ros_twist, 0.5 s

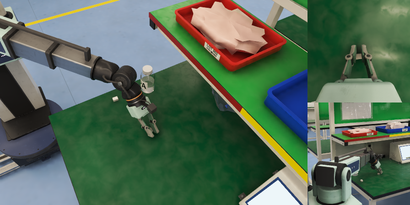R 712 492 25, 59 13 -80, 22 -98 0, 13. Base. Camera 1092 261 788, -51 32 -80, 52 86 1

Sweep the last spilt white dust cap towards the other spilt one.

twist: {linear: {x: -0.131, y: -0.030, z: 0.000}, angular: {x: -0.01, y: 0.02, z: 0.00}}
gripper: {position: 0.013}
cmd_vel: {linear: {x: 0.000, y: 0.000}, angular: {z: 0.000}}
